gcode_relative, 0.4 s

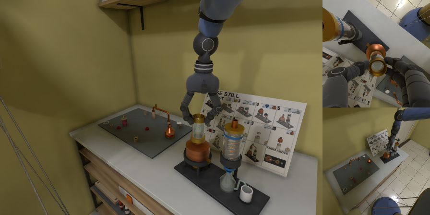R 616 -471 245, 0 5 -100, -48 88 4, 35, tips 0 -28 175, 15 29 177, -15 29 177. Base. Camera 102 -747 535, 68 62 -38, 65 -75 -5

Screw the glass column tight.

G91 G1 X0.9 Y-0.5 Z7.3 A0.0 B0.0 C0.0 S20.1
